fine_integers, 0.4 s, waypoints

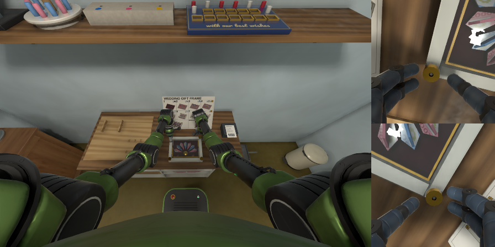R 567 -120 876, 3 3 -100, 83 55 5, 37, tips 0 -28 146, 12 27 146, -12 27 147. L 563 120 876, 5 2 -100, -99 -16 -5, 38, tips 0 28 145, 12 -27 146, -12 -26 147. Base. Head 0 57. Camera 126 1 1786, 53 0 -85, 0 -100 0
56686,-12017,87625,14788,27559,730,3746,0,-2764,14552,1152,2679,14624,-1151,2705,14666,56349,12009,87562,-23590,20058,-324,3756,0,2793,14524,1152,-2702,14606,-1151,-2644,14657,0,0,0,-16,10012

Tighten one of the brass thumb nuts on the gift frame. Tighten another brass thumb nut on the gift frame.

56863,-12136,86811,-718,31436,703,3783,0,-2790,14558,1152,2688,14618,-1152,2654,14656,56421,11869,86660,-30387,5804,-93,3734,0,2883,14516,1152,-2713,14601,-1152,-2676,14664,12,5,3,-8,10008
